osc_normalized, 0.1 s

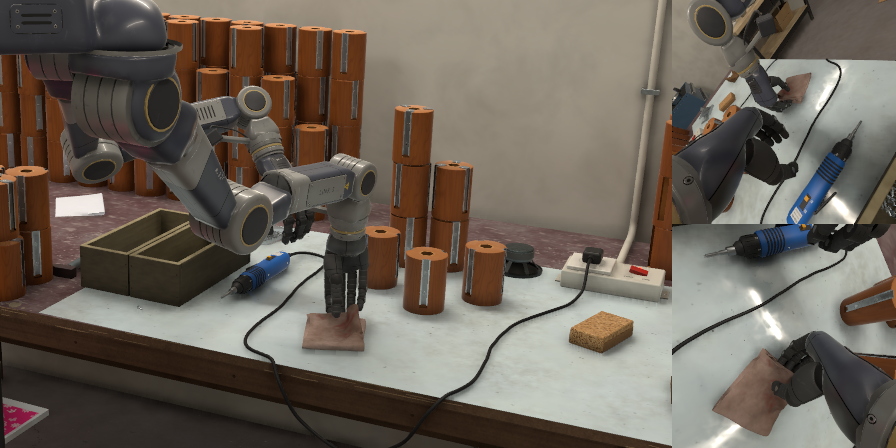R 501 98 30, -17 -44 -88, 31 83 -47, 26, tips 15 27 124, 21 68 125, 4 67 125, -12 67 122, -28 67 109. L 470 294 112, 0 0 -100, -29 96 0, 40, tips 15 -19 125, 21 -74 126, 4 -74 125, -12 -75 122, -28 -77 109. Camera -196 -1437 718, 39 87 -30, 92 -40 4

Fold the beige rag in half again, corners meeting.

[0.006, 0.010, 0.001, 0.000, 0.000, 0.000, 0.44, 0.000, 0.000, 0.000, 0.000, 0.000, 0.000, 0.000, 0.000, 0.000, 0.000, 0.000, 0.000, 0.000, 0.000, 0.000, 0.000, 0.000, 0.000, 0.000, 0.000, 0.000, 0.16, 0.000, 0.000, 0.000, 0.000, 0.000, 0.000, 0.000, 0.000, 0.000, 0.000, 0.000, 0.000, 0.000, 0.000, 0.000]
